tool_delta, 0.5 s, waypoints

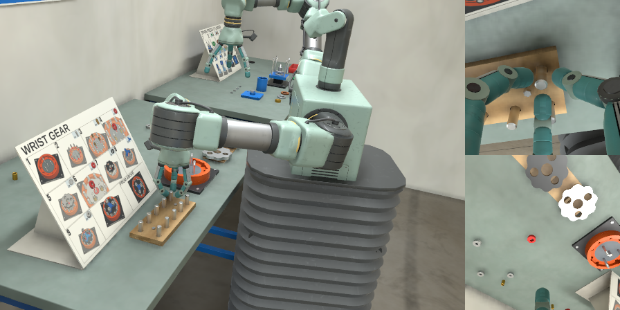R 24 382 1670, 0 100 0, -4 0 -100, 142, tips 0 -82 147, 71 41 147, -71 41 147. L -103 632 1186, 0 100 0, -1 0 100, 21, tips 0 19 147, 16 -9 146, -16 -9 146. Base. Camera 676, 4 39 92, 99 -11 0

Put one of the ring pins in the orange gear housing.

R500500500 L500500501501501500488t500492500i494503501m506503501 B500500500
